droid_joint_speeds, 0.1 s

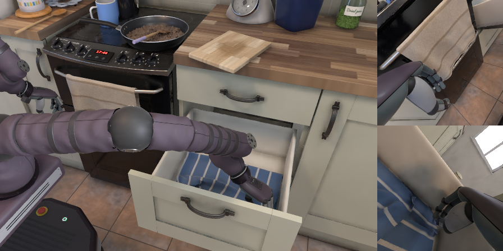R joints 84 53 38 69 75 -49 -96, 314 -827 544, -20 -10 -97, 3 -99 10, 0, tips 14 45 137, 22 47 141, 3 46 141, -12 47 136, -28 50 121. L joints -28 32 2 137 49 -27 -50, 416 24 645, 0 0 -100, -93 37 0, 25, tips 15 -22 140, 21 -61 141, 4 -62 141, -13 -62 136, -27 -65 120. Torso joints 328. Camera -300 -817 1391, 72 26 -64, 34 -94 0

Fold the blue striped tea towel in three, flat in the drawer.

[0.03, 0.09, 0.03, -0.07, 0.11, -0.04, 0.24, 0.80, 0.000, -0.130, 0.012, 0.000, 0.113, 0.013, -0.001, 0.091, 0.012, 0.009, 0.045, -0.009, 0.005, 0.050, -0.001, 0.00, 0.00, 0.00, 0.00, 0.00, 0.00, 0.00, 0.78, 0.000, 0.000, 0.000, 0.000, 0.000, 0.000, 0.000, 0.000, 0.000, 0.000, 0.000, 0.000, 0.000, 0.000, 0.000, 0.000]
